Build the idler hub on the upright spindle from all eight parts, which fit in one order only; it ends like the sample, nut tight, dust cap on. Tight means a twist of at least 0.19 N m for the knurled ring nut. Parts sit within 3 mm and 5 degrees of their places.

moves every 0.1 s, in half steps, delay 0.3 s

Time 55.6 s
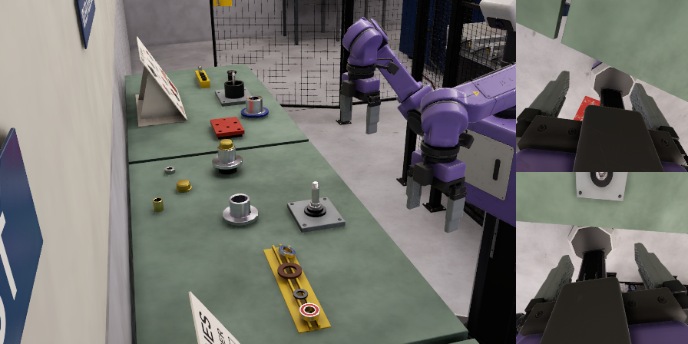C526 R560627577500600500453500588094e580589657 L581639482500600500453500588094e660574510

hold
E490502
E464506
E431511
E402515
E389517
E396516
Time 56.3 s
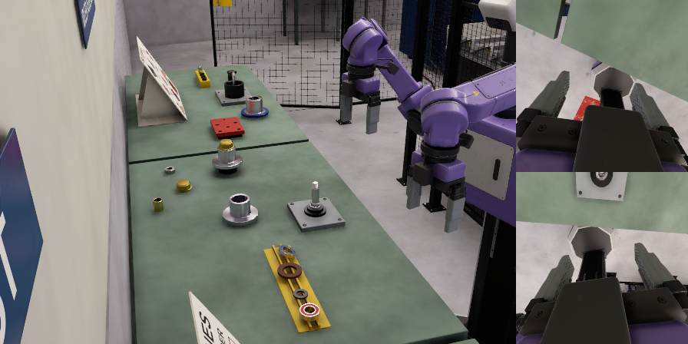C526 R560627577500600500453500588094e580589657 L581639482500600500453500588094e660574510

E423512
hold
hold
hold
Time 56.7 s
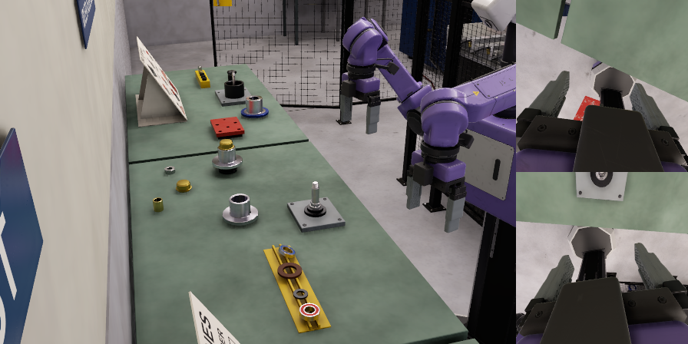C526 R560627577500600500453500588094e580589657 L581639482500600500453500588094e660574510

hold
hold
hold
hold
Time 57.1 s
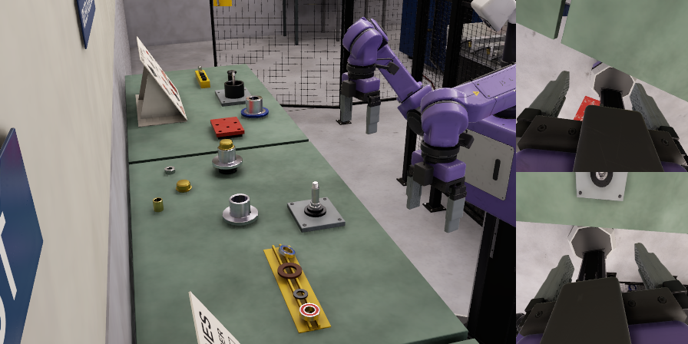C526 R560627577500600500453500588094e580589657 L581639482500600500453500588094e660574510

E507509
E524531
E545560
E560580
E560581
E544558
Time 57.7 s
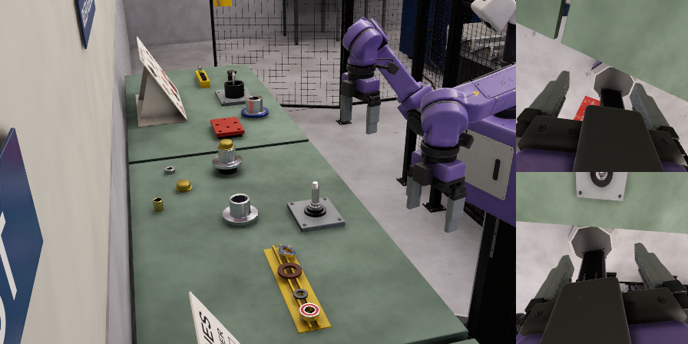C526 R560627577500600500453500588094e580589657 L581639482500600500453500588094e660574510

hold
hold
hold
hold
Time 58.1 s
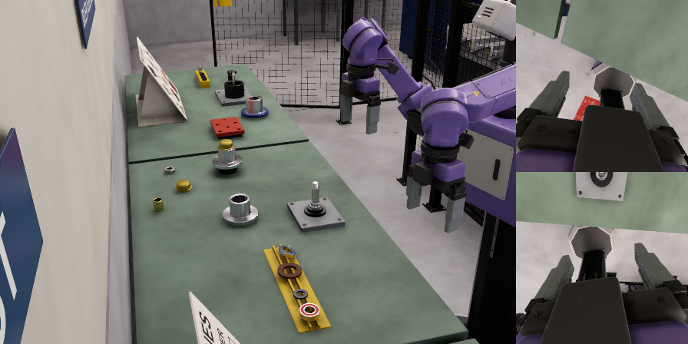C526 R560627577500600500453500588094e580589657 L581639482500600500453500588094e660574510

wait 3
R500494500e500494500 L500494500e500494500
R500480500e500480500 L500480500e500480500
R500462500e500462500 L500462500e500462500
R500444500e502448499 L500444500e500450500
R502434500e503442497 L502434500e502444500
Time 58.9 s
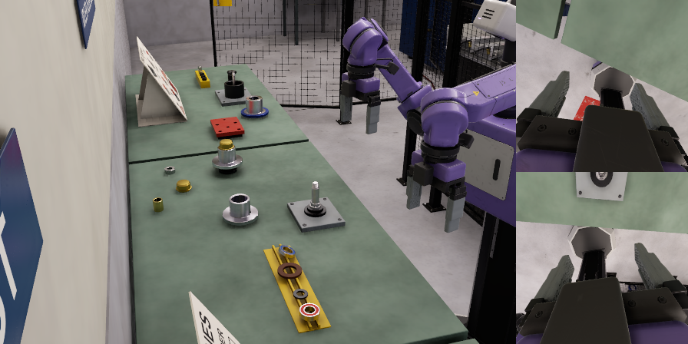C526 R560627577500600500453500588094e580589657 L581639482500600500453500588094e660574510

R502434500e503442497 L500432500e502444500
R500440500e502444499 L500440500e500444500
R500444500e500444500 L500444500e500444500
R500444500e500444500 L500446500e500444500
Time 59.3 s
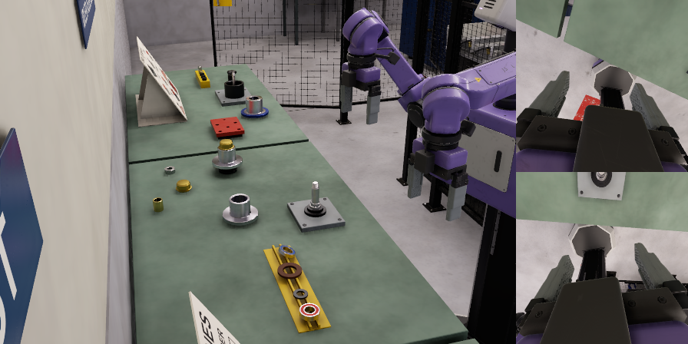C526 R560619577500600500454500589094e580582657 L581631482500600500453500588094e660567510

R500444500e500444500 L500444500e500444500
R500448500e500446502 L500448500e500444500
R500460500e495450503 L500460500e498446500
hold
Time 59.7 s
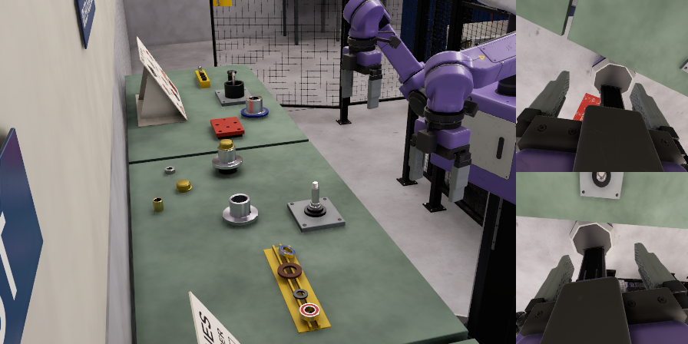C526 R560609577500600500453500588094e580573657 L581622482500600500453500588094e660558510

R500490500 L500490500
hold
hold
hold
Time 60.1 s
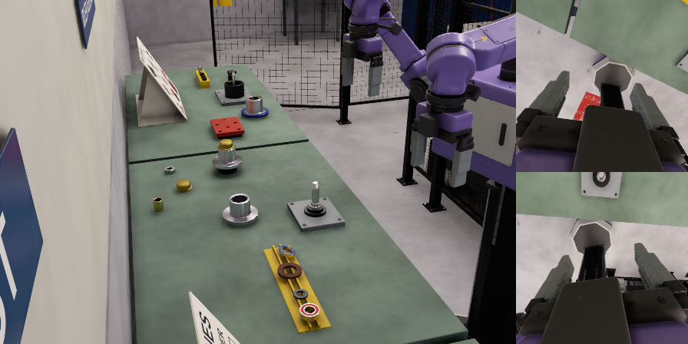C526 R560602577499600500453500588094e580564657 L581615482500600500453500588094e660550510

hold
hold
B500500497
L500500500 B500500490
B500500479
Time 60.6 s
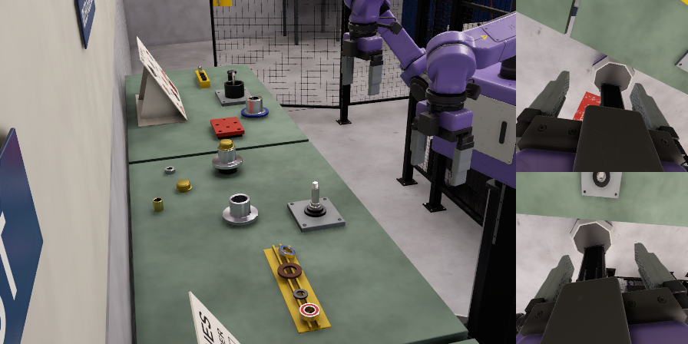C526 R560602577500600500453500588094e580564657 L581614482500600500453500588094e660549510

B500500468
R499500504 L499498504 B500500459
B500500450
L497500504 B500500442
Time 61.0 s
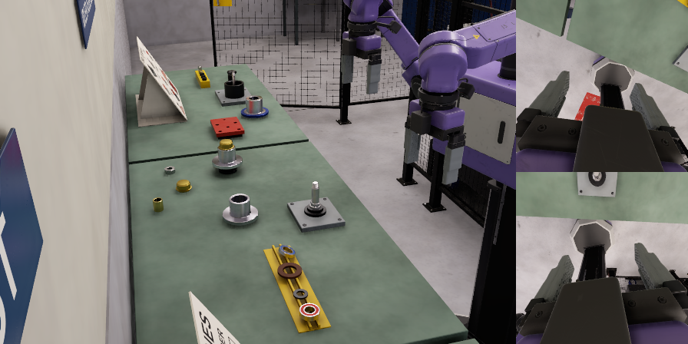C526 R560602581499600500457500590094e582564660 L577614486500600500456500590094e657549510

B500500435
R502500502 B500500429
B500500424
B500500421
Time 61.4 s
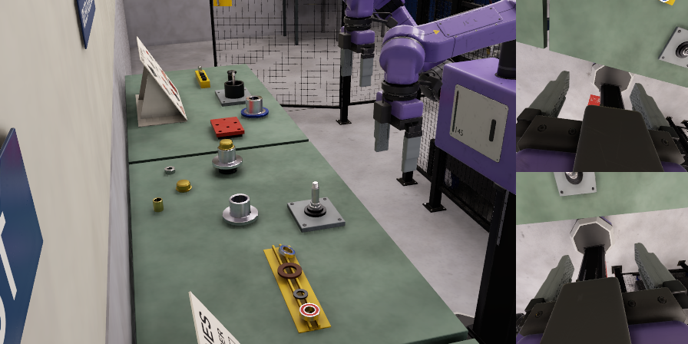C526 R560602598500600500472500596094e593564671 L562614501500600500471500596094e647549512

B500500419
B500500418
B500500419
B500500421
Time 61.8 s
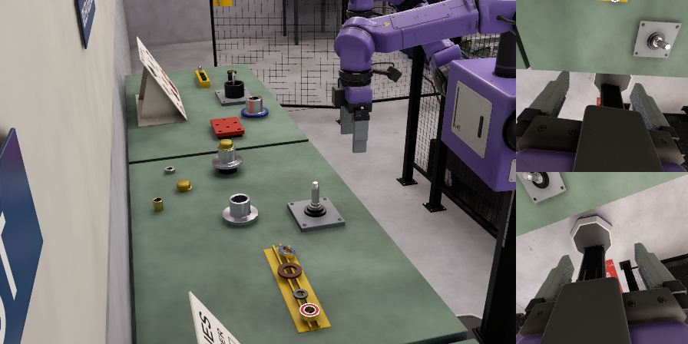C526 R566602622500600500494500600094e614564685 L546614527500600500493500600094e631549518

B500500425
B500500430
B500500436
B500500442
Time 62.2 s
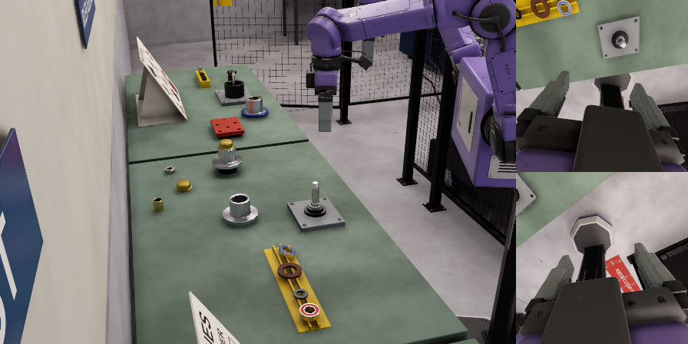C526 R578602645499600500518500598094e639564695 L535614557500600500517500599094e616549529

B500500450
B500500460
L500498497 B500500470
B500500480
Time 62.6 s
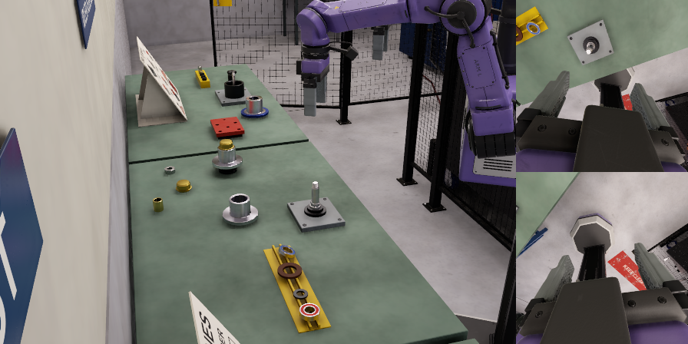C526 R590602660499600500536500593094e661564698 L532614582500600500535500594094e606549540

R497498497 L499500496 B500500490
L499500496 B504500498
B514500501
B527500501
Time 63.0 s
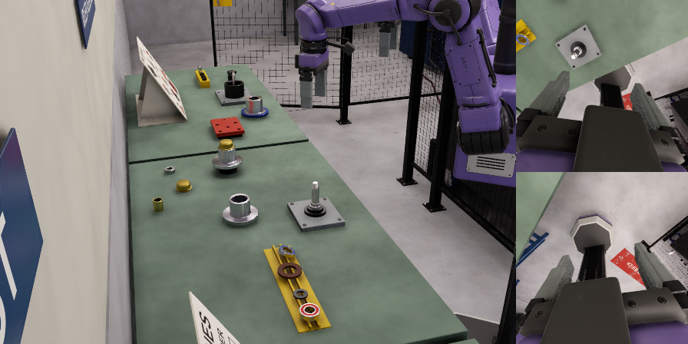C526 R597602666499600500543500590094e672564698 L532614593500600500543500590094e602549546

B538500500
B548500500
R493504504 B557500501
B562500501
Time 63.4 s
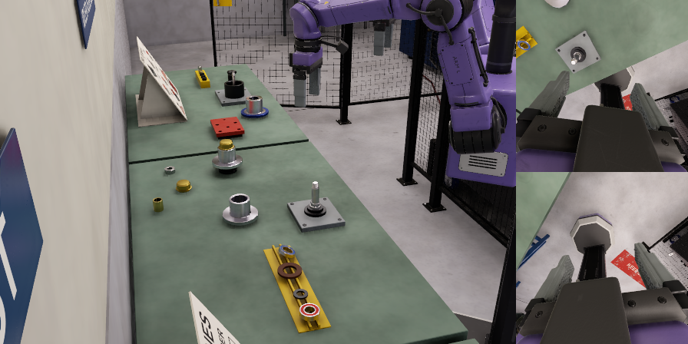C526 R590601668499600501543500590094e667564700 L526614595499600500543500590094e596549548

B564500500
B564500500
B562500500
B557500500
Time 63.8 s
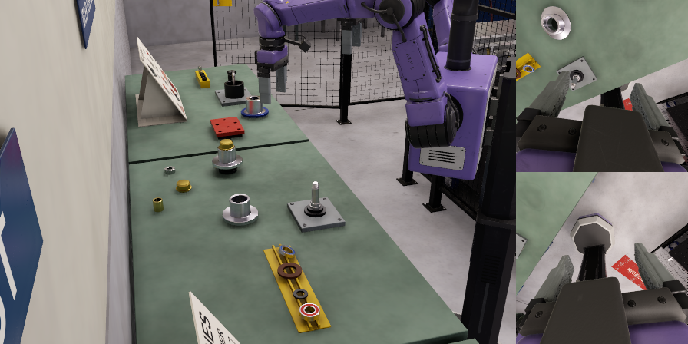C526 R567602679499600500543500590094e646564710 L503614606500600500542500591094e576549558

B549500500
B538500501
B526500501
B514500500
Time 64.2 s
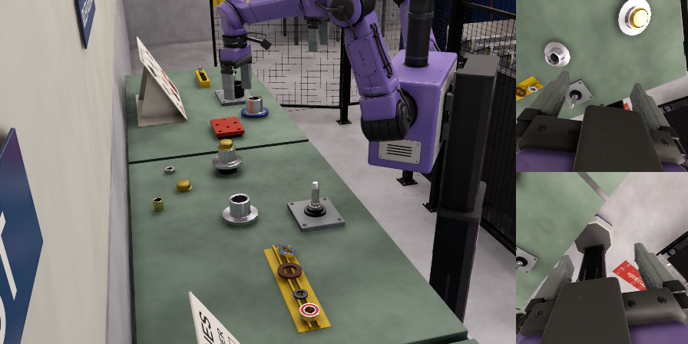C526 R543602691500600500543500590094e622564721 L479615617500600500543500591094e552549569

B504500502
B499500509
B499500518
B500500528
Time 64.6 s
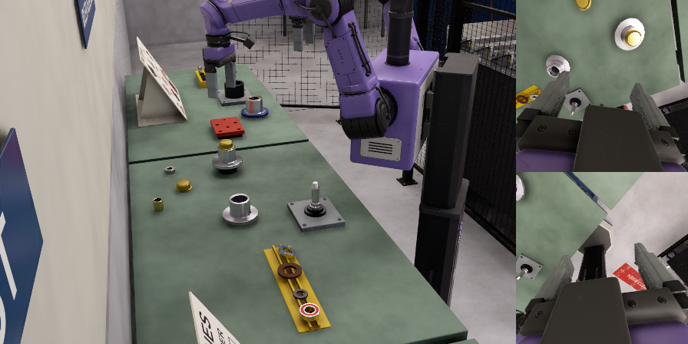C526 R534602695500600500543500590094e611564726 L471615621500600500542500591094e541549574

B500500537
L496502498 B500500546
B500500553
R501498497 L504498495 B500500560
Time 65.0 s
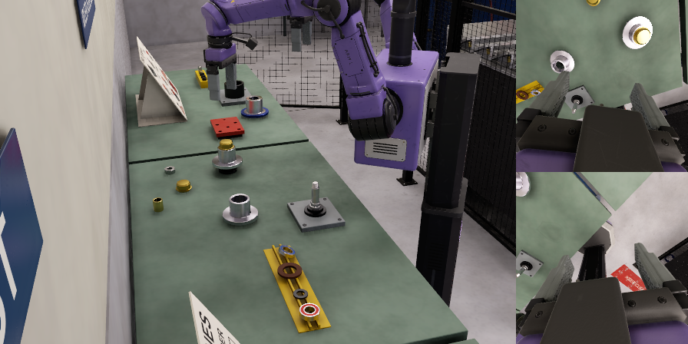C526 R531602690499600500537500593094e606564726 L472614613500600500537500593094e543549571

L502500496 B500500566
B500500572
B500500576
L499500498 B500500579
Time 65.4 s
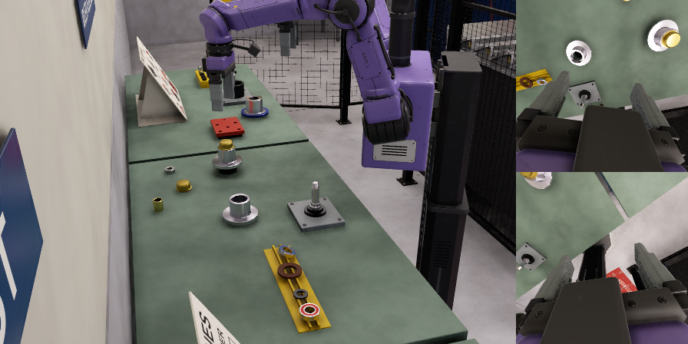C526 R519602677499600500522500598094e589564725 L474614591500600500521500598094e550549562

R501500497 B500500581
B500500583
B500500584
B500500583
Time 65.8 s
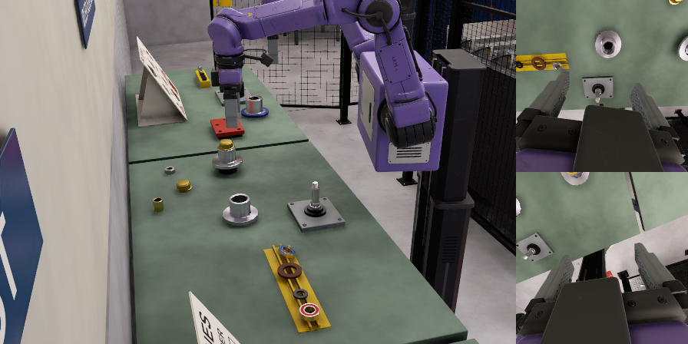C526 R507602655500600500499500600094e564564719 L482614561500600500498500600094e563549551

L502500500 B500500580
B500500577
B500500574
B500500569
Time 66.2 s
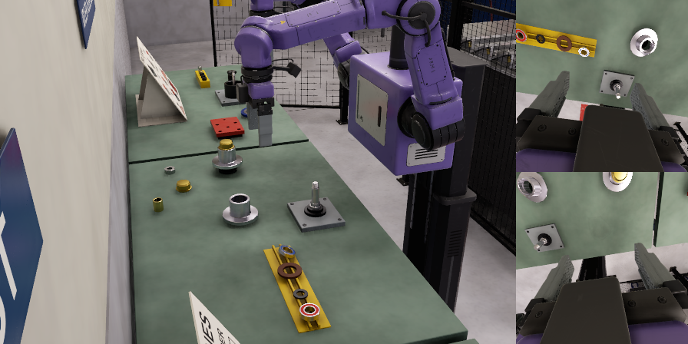C526 R500602630500600500475500597094e540564705 L499614533500600500474500597094e580549543

B500500563
B500500556
B500500548
R501500504 L498498501 B500500540
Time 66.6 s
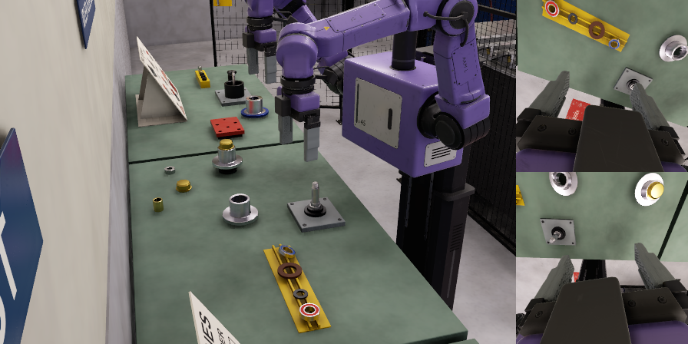C526 R499602607500600500455500589094e521564689 L519614512500600500454500589094e597549539

B500500532
B500500523
L499500502 B500500513
L497500503
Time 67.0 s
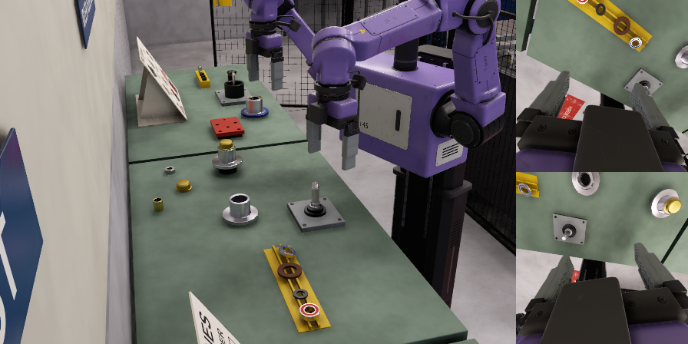C526 R501602593500600500443500582094e511564676 L534614501500600500442500582094e608549539

hold
R499498502
hold
hold
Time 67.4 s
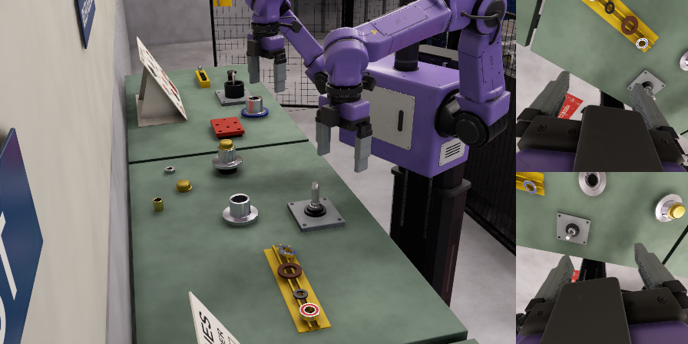C526 R502602589500600500440500580094e509564671 L538614499500600500439500579094e611549539

R500500500
hold
hold
R497502501500502500461 L499502502500502500481
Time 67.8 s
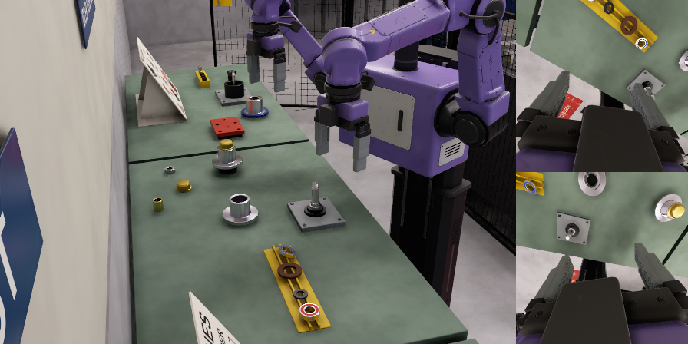C526 R502602590500600500440500580094e509564672 L537614499500600500439500580094e611549539

R494504500500504500500e490508498 L497506501500506500500
R486510498500508500500e482514497 L496512500500512500500
R477516497500510500500e477518497 L492518499500518500500
R467524497500516500500 L489524500500526500500
R460530498500520500500 L484530502500532500500
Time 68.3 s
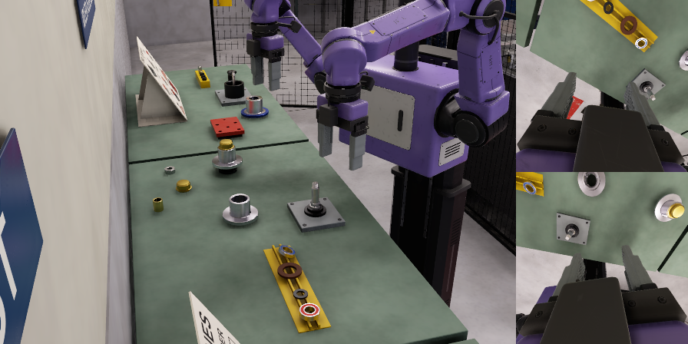C526 R502602590500600500441500581055e508564672 L537615499500600500440500580075e611549539

R451536497500524500500 L483536504500540500500
R447538497500526500500 L481540505500542500500
R445540497500528500500 L479542504500546500500
R443542496500528500500 L479542504500546500500
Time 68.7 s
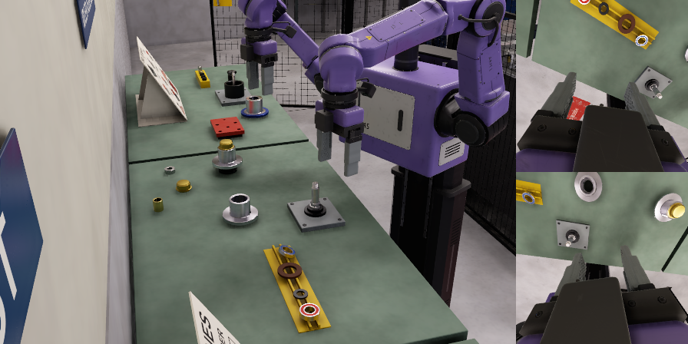C526 R497606589500600500447500585055e505567671 L536618499500600500451500587075e610550536

R443544496500528500500 L479544504500546500500
R443544496499528502500 L480544502499546502500
R442542498499528502500 L480544502499546502500
R442542498499528502500 L480542502499546502500
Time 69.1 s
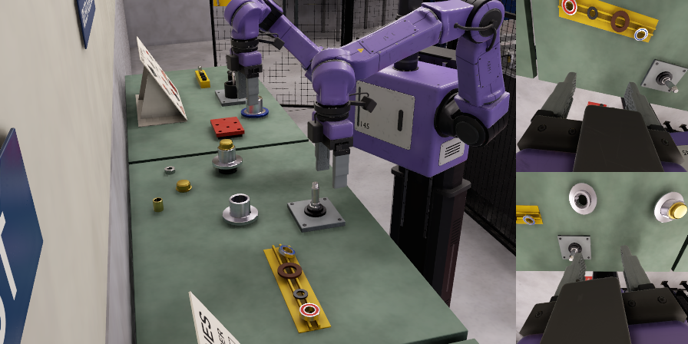C526 R488612589500600500461500592055e502570670 L532625500500600500474500597075e608552532

R442540498500528500500 L479542504500548500500
R442542498500528500500 L477542503500548500500
R443540496500530500500 L477544503500546500500
R443542496500530500500 L480544502500546500500
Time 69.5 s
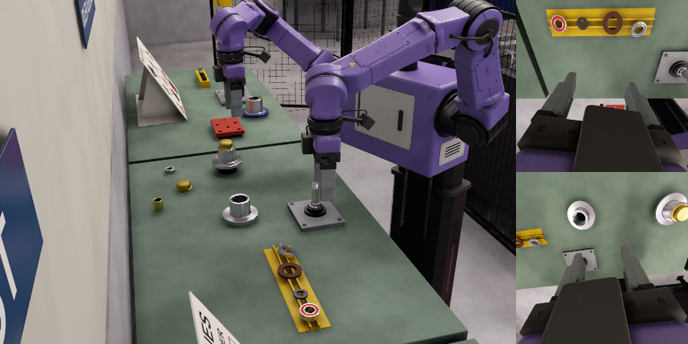C526 R479619588500600500476500597055e499573669 L529632500500600500500500600075e605554528

R443542496499528502500 L480544502500546500500
R443542496499528502500 L480542502500546500500
R443542496499528502500 L480544502500546500500
R443540496500528500500 L480544502499546502500
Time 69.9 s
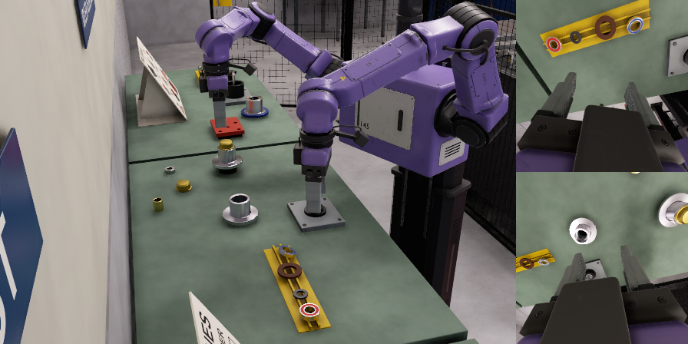C526 R470626588500600500492500600055e496576667 L525639501500600500526500596075e602558523

R443540496500528500500 L480544502499546502500
R443542496500528500500 L480544502499548502500
R442542498499528502500 L480544502500546500500
R442540498499528502500 L480544502500546500500
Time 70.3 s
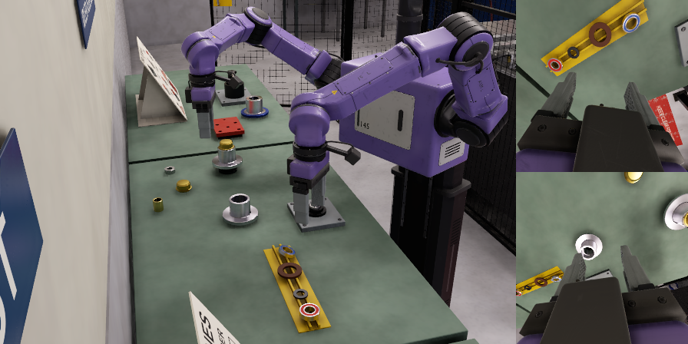C526 R460633587500600500508500600055e494579664 L522646501500600500550500586075e598562519

R442540498499528502500 L480542502500546500500
R443540496500528500500 L480542502500546500500
R443542496500530500500 L480542502500546500500
R442540498500528500500 L480542502500546500500
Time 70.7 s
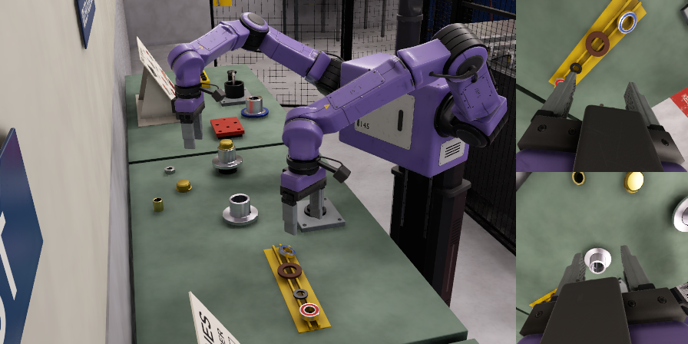C526 R451639586500600500524500597055e491582660 L518653502500600500571500570075e595566515

R447540497499528502500 L479542504499544502500
R449536498499524502500 L481540503499542502500
R458530498499522502500 L485532505501536503500
R464524498499518502500 L488526504502528501500
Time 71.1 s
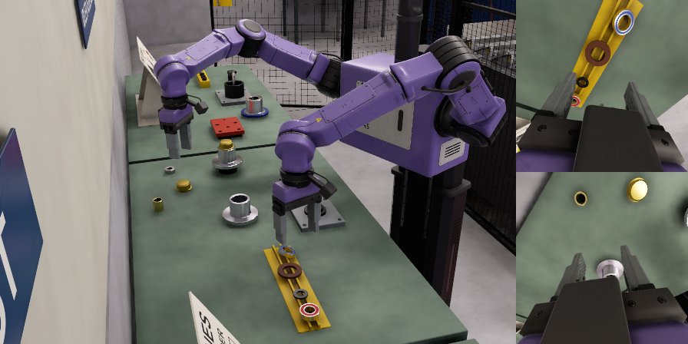C526 R442646586500600500539500592055e489586655 L515660502500600500587500549075e591572512

R475518498499512502500 L491520501500520500500
R483512499500508500500 L493512501500514500500
L497506501
hold
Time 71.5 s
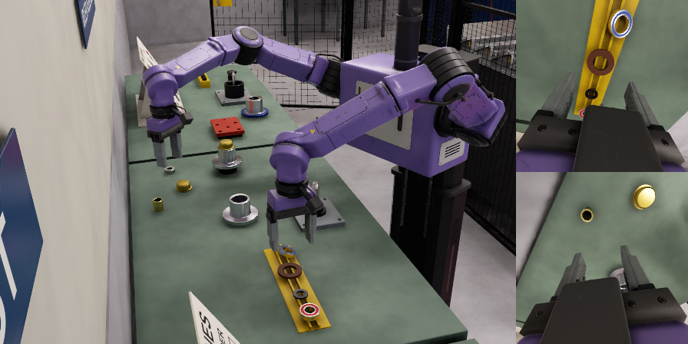C526 R434651585500600500551500586055e487590650 L512666503500600500596500529075e589576510

hold
L500500500
hold
hold
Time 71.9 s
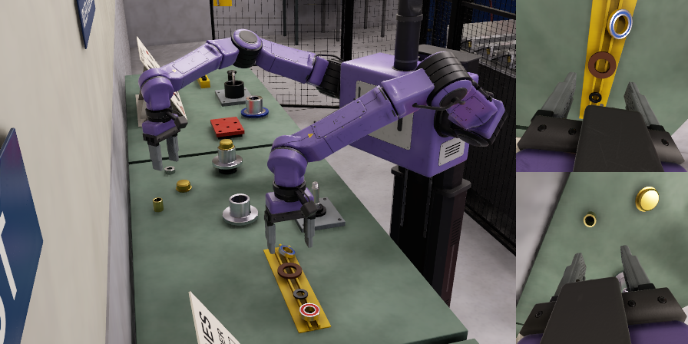C526 R432653585500600500554500584055e486591649 L512668503500600500597500523075e588578509

L500504500
L500508500
L500518500
L500528500e494516493
L500540500e490522492
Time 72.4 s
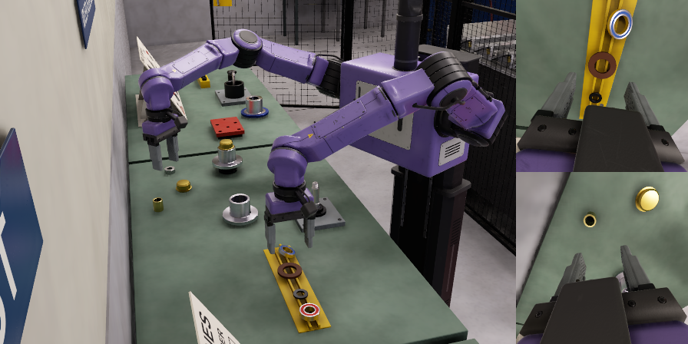C526 R432653585500600500554500584055e486591649 L511668503500600500597500524075e588578509

L500550500
L498554499
L500556500
L498550499
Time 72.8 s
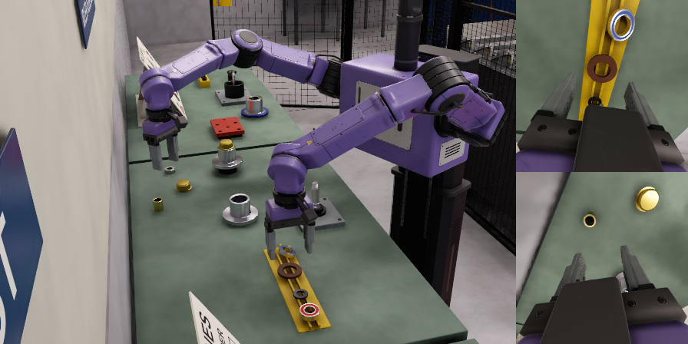C526 R432653585500600500554500584055e486591649 L511673503500600500597500523075e587580509

L500544500
L500532500
L500522500
hold
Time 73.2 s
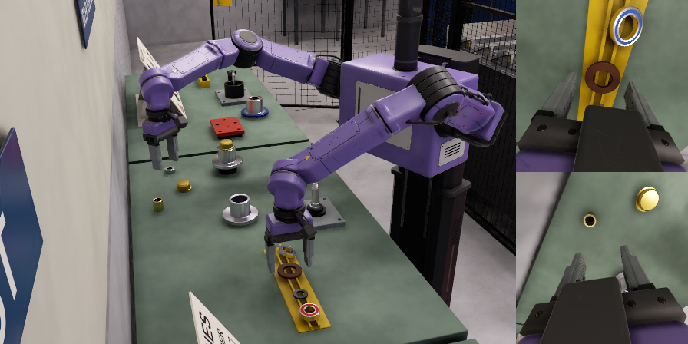C526 R432653585500600500554500584055e486591649 L511681503500600500597500524075e584584508

hold
hold
hold
L502500501500500500460
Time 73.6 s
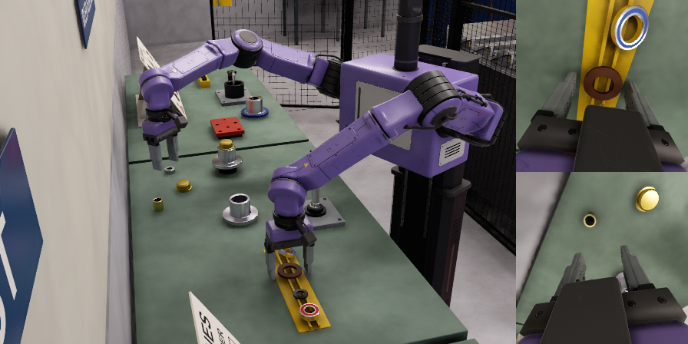C526 R432653585500600500554500584055e486591649 L511685503500600500597500523075e583586508

L502500501500500500460
L500500500500500500460
L500500500500500500490
L500500500500500500490
L500500500500500500490
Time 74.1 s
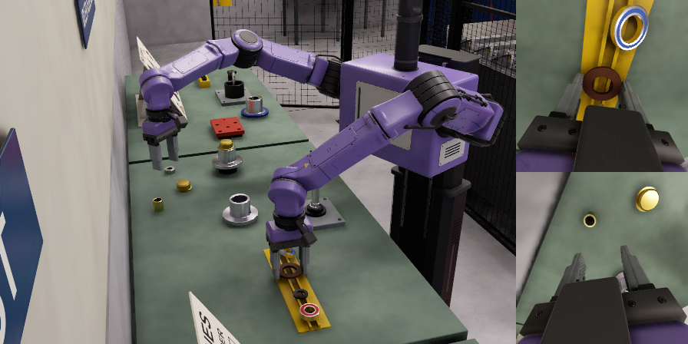C526 R432653585500600500554500584055e486591649 L511685503500600500597500523055e583586508

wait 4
L500492500
L500484500
L500466500
L501448503
L502424505
L504410512
L511410535
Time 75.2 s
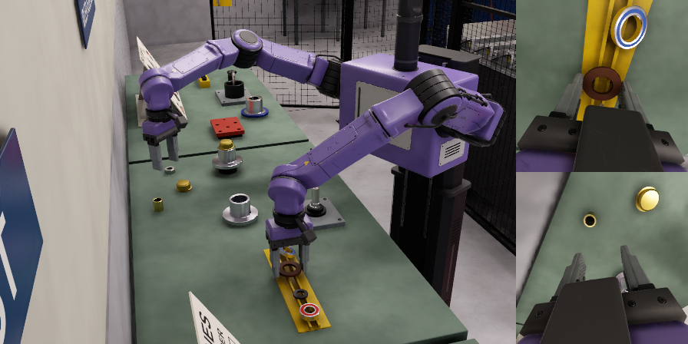C526 R432653585500600500554500584055e486591649 L511683503500600500597500523055e583585508

L521418565
L531432591e533440531
L538440607e533440535
L538448616e529444540
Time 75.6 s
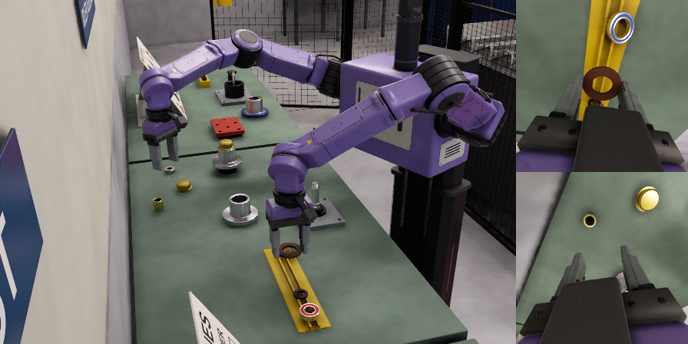C526 R432653585500600500554500584055e486591649 L512670505499600500597501524055e587578510

L540456618e525448545
L540470623501500498500e519454547
L542484624
L542498628
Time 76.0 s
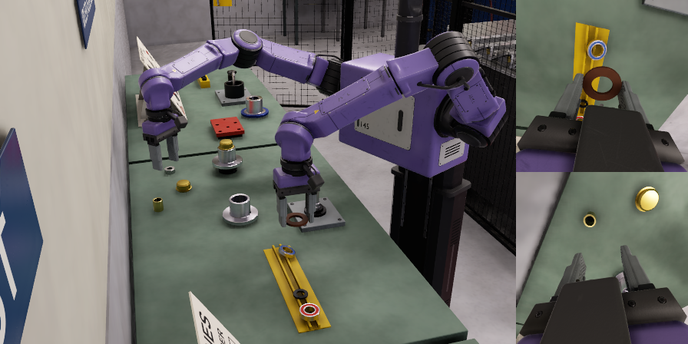C526 R432653585500600500554500584055e486591649 L517659520499600500597501524055e593568515

L542506628
L542508622
L540508612
L534506596
